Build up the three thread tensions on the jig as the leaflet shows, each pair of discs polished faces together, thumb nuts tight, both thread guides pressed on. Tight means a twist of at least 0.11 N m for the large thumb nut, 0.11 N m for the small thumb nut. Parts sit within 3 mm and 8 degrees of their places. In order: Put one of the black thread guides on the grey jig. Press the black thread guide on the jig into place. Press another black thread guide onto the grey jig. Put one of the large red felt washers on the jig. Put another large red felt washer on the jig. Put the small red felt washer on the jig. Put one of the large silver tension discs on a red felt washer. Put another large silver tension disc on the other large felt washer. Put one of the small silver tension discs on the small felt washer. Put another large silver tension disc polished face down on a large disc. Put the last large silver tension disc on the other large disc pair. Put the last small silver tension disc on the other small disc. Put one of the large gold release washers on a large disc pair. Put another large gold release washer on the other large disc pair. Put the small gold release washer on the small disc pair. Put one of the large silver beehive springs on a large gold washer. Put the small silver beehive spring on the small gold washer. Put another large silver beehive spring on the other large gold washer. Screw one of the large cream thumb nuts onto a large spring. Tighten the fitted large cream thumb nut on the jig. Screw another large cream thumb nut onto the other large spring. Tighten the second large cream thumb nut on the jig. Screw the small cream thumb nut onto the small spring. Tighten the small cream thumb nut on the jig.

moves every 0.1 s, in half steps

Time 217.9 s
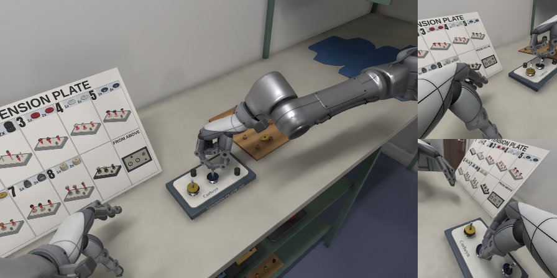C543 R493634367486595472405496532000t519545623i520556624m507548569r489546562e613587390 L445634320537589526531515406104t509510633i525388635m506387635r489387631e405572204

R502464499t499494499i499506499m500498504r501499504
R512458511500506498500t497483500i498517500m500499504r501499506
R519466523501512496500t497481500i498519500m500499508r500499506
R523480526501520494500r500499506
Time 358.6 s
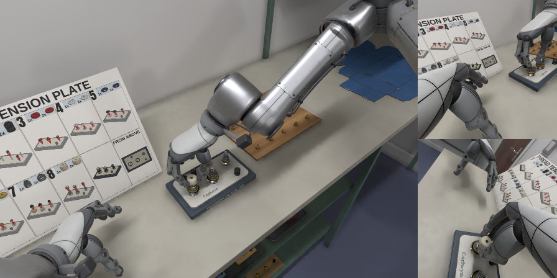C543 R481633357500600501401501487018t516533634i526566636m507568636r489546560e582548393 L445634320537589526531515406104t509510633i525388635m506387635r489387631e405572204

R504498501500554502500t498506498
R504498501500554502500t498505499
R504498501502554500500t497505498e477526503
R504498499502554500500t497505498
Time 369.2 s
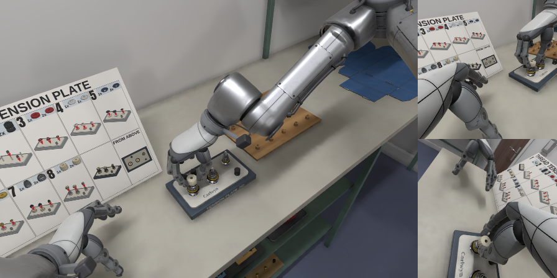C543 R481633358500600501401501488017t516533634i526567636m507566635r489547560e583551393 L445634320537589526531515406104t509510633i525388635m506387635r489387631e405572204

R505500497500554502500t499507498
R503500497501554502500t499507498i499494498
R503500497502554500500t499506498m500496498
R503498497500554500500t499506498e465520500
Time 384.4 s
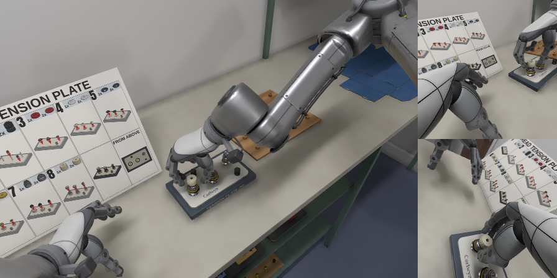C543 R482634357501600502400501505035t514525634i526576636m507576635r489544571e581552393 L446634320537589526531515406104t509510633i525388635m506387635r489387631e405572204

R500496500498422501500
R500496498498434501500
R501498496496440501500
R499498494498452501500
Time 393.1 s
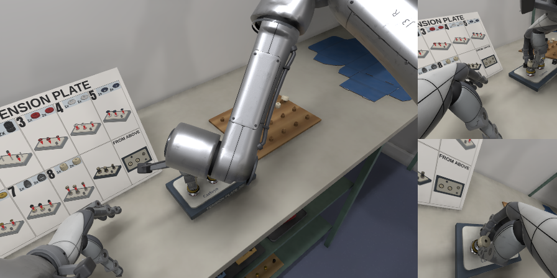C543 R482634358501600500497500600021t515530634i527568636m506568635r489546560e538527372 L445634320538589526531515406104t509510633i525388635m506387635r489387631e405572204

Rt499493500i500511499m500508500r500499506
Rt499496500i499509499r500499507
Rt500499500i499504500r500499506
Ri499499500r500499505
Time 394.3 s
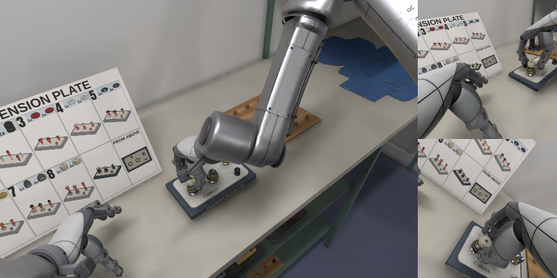C543 R481633358501600502436500577035t514525634i526576635m506576635r489543571e554527380 L445634320538589526531515406104t509510633i525388635m506387635r489387631e405572204

R504498501498414501500e580514533
R504498501498414501500
R504498501500414502500e567518522
R504500501498414501500
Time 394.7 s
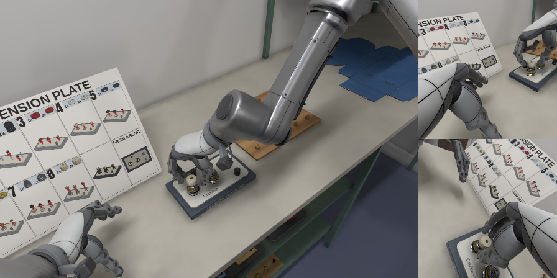C543 R481634357501600502403500526035t514525634i526576635m506576635r489543571e568530385 L445634320538589526531515406104t509510633i525388635m506387635r489387631e405572204

R502500500498414501500
R502498500498414501500
R502498500498416501500
R502496500498416500500
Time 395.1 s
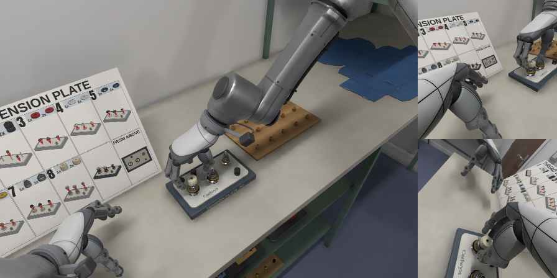C543 R481634357499600501406500466035t514525634i526576635m506576635r489543571e570527384 L445634320537589526531515406104t509510633i525388635m506387635r489387631e405572204

R500496500500414500500e443490482
R500496500500414500500e446514493
R502498500498414500500e455542506
R502500500499414498500e460562513
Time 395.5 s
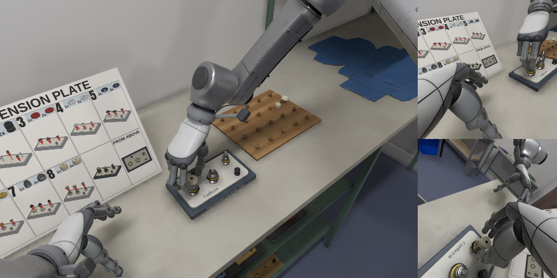C543 R481633357498600501443499418035t514525634i526576635m506576635r489543571e561529383 L445634320537589526531515406104t509510633i525388635m506387635r489387631e405572204

R504500501499414498500e456568512
R502500500500416498500
R500500498500416498500
R499498496500414498500
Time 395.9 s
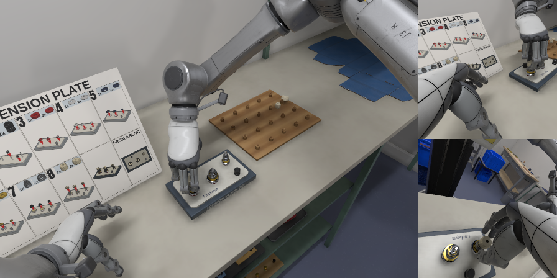C543 R482634357498600500500500400035t514525634i526576635m506576635r489543571e551538383 L445634320537589526531515406104t509510633i525388635m506387635r489387631e405572204

R500498498500416498500
R500498498500430498500
R502498499500448498500
R502496499500470498500
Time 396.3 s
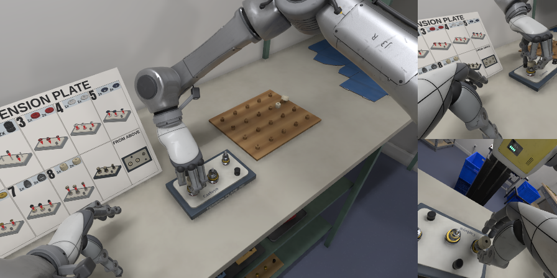C543 R482634357498600499548500412035t514525634i526576635m506576635r489543571e539541378 L445634320538589526531515406104t509510633i525388635m506387635r489387631e405572204

hold
hold
hold
Rt500502500i500498500m500497500
R504500501t501504500i500496500m500495500
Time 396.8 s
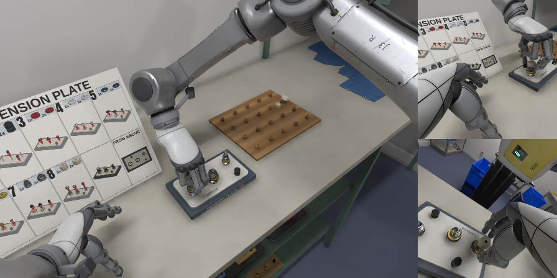C543 R482634357499600499552499415034t514525634i526576635m506575635r489543571e538541377 L445634320538589526531515406104t509510633i525388635m506387635r489387631e405572204

Ri500496500
Rt501504500i500496500m500495500
Rt501503500i500496500m500495500
Rt500503500i500496500m500495500
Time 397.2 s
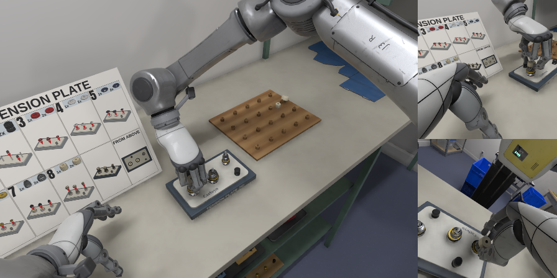C543 R482634357499600499552500415024t515530634i526570635m506569635r489543571e538541378 L445634320538589526531515406104t509510633i525388635m506387635r489387631e405572204

Rt501503500i500496500m500495500
Rt500499500i500496500m500495500
Ri500496500m500500499
Ri500495500
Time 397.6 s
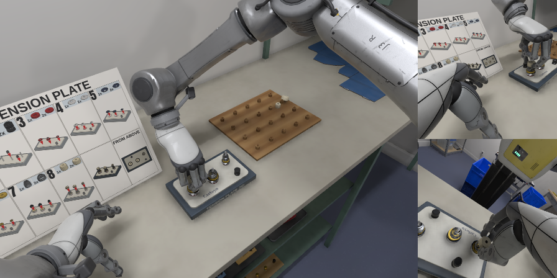C543 R482634357499600499552499415020t515529634i526566635m506566636r489543571e538541378 L445634320538589526531515406104t509510633i525388635m506387635r489387631e405572204

R502500500502504500500t500503500i500499500m500497499
R502500500502514500500t501508499i499498499m500494499r500501499
R504500501500528500500t501508499r500500497
R504500501500542500500t500507498i499496498
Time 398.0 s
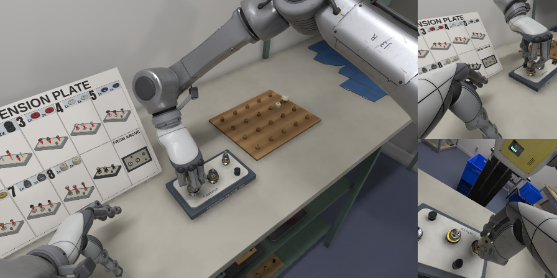C543 R482634357499600500544500410018t515531634i526566635m506565636r489544570e540541379 L445634320538589526531515406104t509510633i525388635m506387635r489387631e405572204

R504500501500550500500t500508498m500495498r500500497e545516529
R504500499500554502500t500508498r500500497
R504498501500554502500t500508498r500500497
R504498499498554501500t500508498r500501497
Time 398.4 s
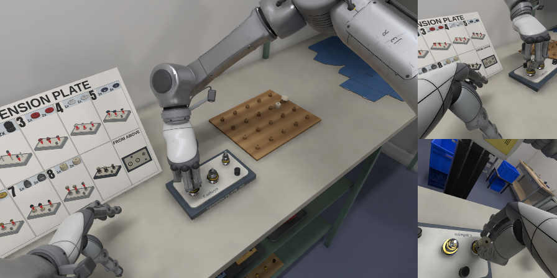C543 R481634357499600501508501400018t515531634i526566635m507565636r489543566e549541384 L445634320538589526531515406104t509510633i525388635m506387635r489387631e405571204

R504500499498554501500t500508498r500501497
R504500501500554502500t500508498r500501497
R504498501500554500500t500508498r500501497
R504498499500554500500t500508498
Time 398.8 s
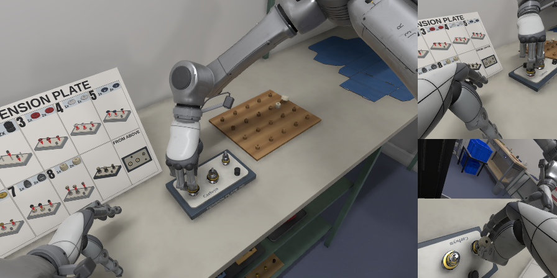C543 R481634357499600501475500403018t515531634i526565635m507565635r489545562e558540386 L445634320538589526531515406104t509510633i525388635m506387635r489387631e405571204

R504498499500554502500t500508498r500501498
R504498501500554502500t500508498r500502499
R504498501500554502500t500508498i499497499
R504500501500554502500t500508498m500494497r500501500
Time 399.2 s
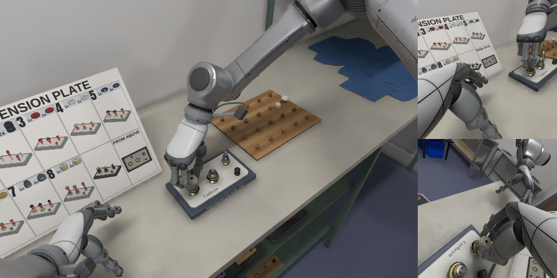C543 R481634357499600501436500423018t515531634i526566635m507565636r489547560e566536387 L445634320538589526531515406104t509510633i525388635m506387635r489387631e405571204

R506500501500554502500t500507498
R506498501500554500500t500507498
R506498499500554500500t499507499
R504498499500554500500t499506499
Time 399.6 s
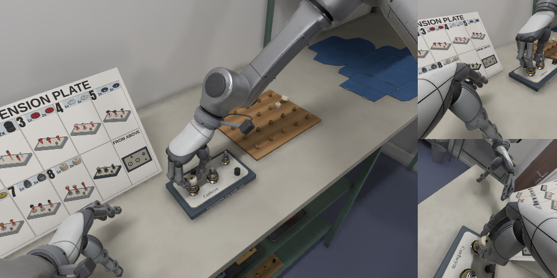C543 R481634358500600501412500453018t516532634i525567635m507566635r489547560e569531386 L445634320538589526531515406104t509510633i525388635m506387635r489387631e405571204

R504498499502554500500t499506498
R504498499502554500500t499506498m499493497
R504498499502554500500t499506498
R504498499500554500500t499506499e479478483
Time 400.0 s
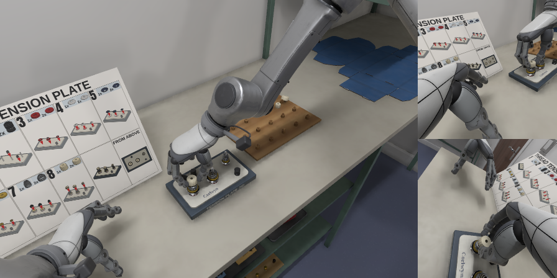C543 R481634358500600501401500489018t516532634i525567635m506565635r489547560e567524382 L445634320538589526531515406104t509510633i525388635m506387635r489387631e405571204

R504498499500554500500t499506499
R504498499502554500500t499507499e482500496
R504498499502554500500t499507499e485512503
R504498499502554500500t499507498i500497500e484522507
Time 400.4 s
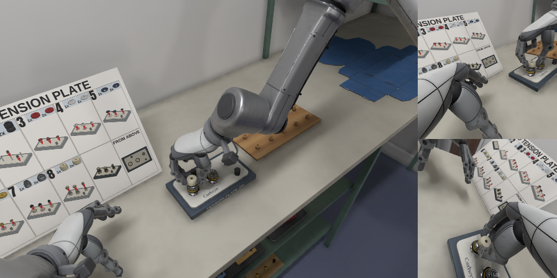C543 R481634358500600500404500528018t515532634i525566635m506565635r489547560e564523381 L445634320538589526531515406104t509510633i525388635m506387635r489387631e405572204

R503498497502554500500t499507498e480526508
R503498497502554500500t499507498i500496499e475530509
R505500497500554500500t498507498
R505500497500554498500t498507498
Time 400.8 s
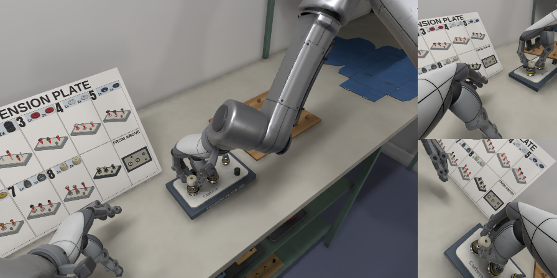C543 R481634358500600500421500562018t515532634i526566635m506565635r489547560e560528382 L445634320538589526531515406104t509510633i525388635m506387635r489387631e405571204

R503500497502554499500t498507498
R503498497502552499500t498507498
R503498497500554500500t498507498e445494473
R503498497500554500500t498507498
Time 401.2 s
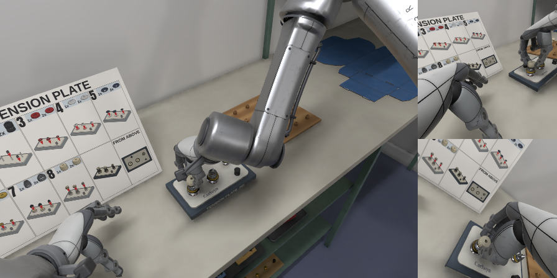C543 R481634358500600500450500587017t516532634i526566635m506565635r489547560e550527378 L445634320538589526531515406104t509510633i525388635m506387635r489387631e405572204

R503498497502554500500t498507498
R503498497502554499500t498507498e450496470
R503498497500550498500t498507498
R501498496500538498500t498507498
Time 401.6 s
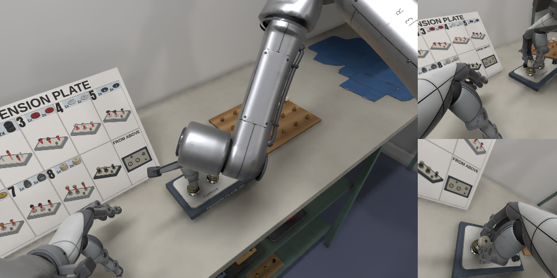C543 R482634358501600501482500598017t516532634i526566635m506564635r489547560e540526372 L445634320538589526531515406104t509510633i525388635m506387635r489387631e405572204

R500498498500526500500t498506498
Rt498507498
Rt498507498
Rt498507499
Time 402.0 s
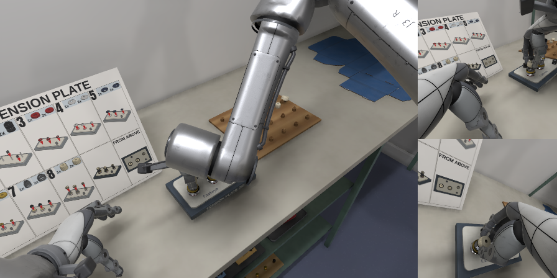C543 R482634358501600500497500600017t515532634i526566635m506564635r489547560e538526371 L445634320538589526531515406104t509510633i525388635m506387635r489387631e405572204

Rt498507499
Rt498504499i499498500m500496499
Rt500501500i500499500m500499500
Rt500499500i500501500m500501500
hold
R502498499t500499499i500501499m500501499
Rt500498500i500501500
Rt499496500i500504500m500504500
Rt499494500i500508500m500510500r500498504
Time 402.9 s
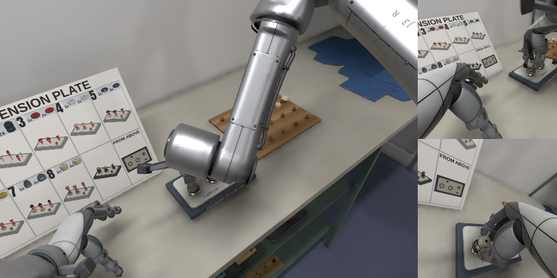C543 R482634358501600500497500600025t515528634i526570635m506569635r489547560e538526371 L445634320538589526531515406104t509510633i525388635m506387635r489387631e405572204

Rm501511500r500499505
Rt500498500i499504500m501506500r500499506
Rr500499506
Rr500499505
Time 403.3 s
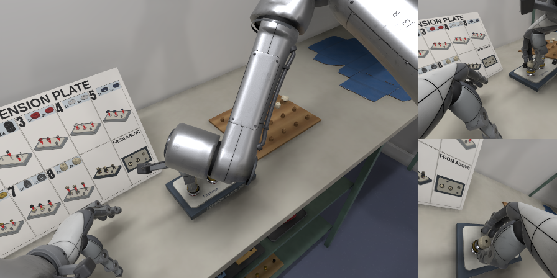C543 R482634358501600500497500600035t514525634i526576635m507577635r489545568e538526371 L445634320538589526531515406104t509510633i525388635m506387635r489387631e405572204

R502498499500494500500r500498504
R502498499500476500500
R502498500500456500500e528500519
R504498501500434500500
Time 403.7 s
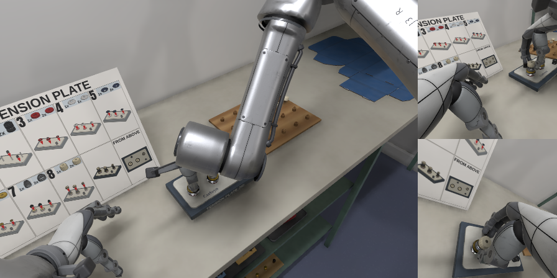C543 R481634358501600501475500597035t514525634i525576635m507577635r489543571e541526373 L445634320538589526531515406104t509510633i525388635m506387635r489387631e405572204

R506498501500420500500e568506541
R506500501498414501500
R504500501498414501500e584516543
R504500499500414502500
